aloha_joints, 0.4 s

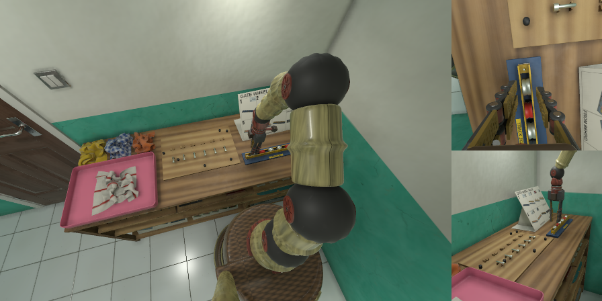R joints 13 10 39 100 0 30 -99, 502 -108 108, 0 0 -100, 100 -6 0, 32. Torso joints 255. Base. Camera 42 173 932, 50 -13 -85, -25 -97 0
[0.227, 0.169, 0.688, 1.751, 0.001, 0.528, -1.734, 0.24, 0.255, 0.000, 0.000, 0.000]

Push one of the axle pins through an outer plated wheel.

[0.168, 0.182, 0.682, 1.734, 0.011, 0.538, -1.398, 0.26, 0.255, 0.000, 0.000, 0.000]
